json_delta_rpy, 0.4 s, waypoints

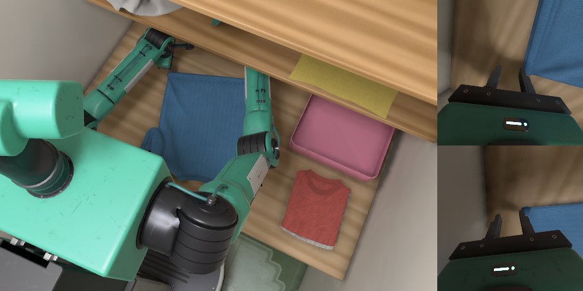R 750 -130 40, 24 6 -97, -94 -24 -25, 40. L 671 170 39, 24 6 -97, -94 -23 -25, 40. Base. Camera -3 -333 1265, 33 16 -93, 38 -92 -2

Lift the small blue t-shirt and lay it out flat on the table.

{"right": {"position": {"x": 1.2, "y": 0.4, "z": 19.2}, "rotation": {"roll": 1.1, "pitch": -3.6, "yaw": -0.1}}, "left": {"position": {"x": 2.5, "y": -0.3, "z": 19.8}, "rotation": {"roll": 0.9, "pitch": -3.6, "yaw": 0.0}}, "base": {"forward": 0.1, "left": 0.0, "turn_left": 0.0}}
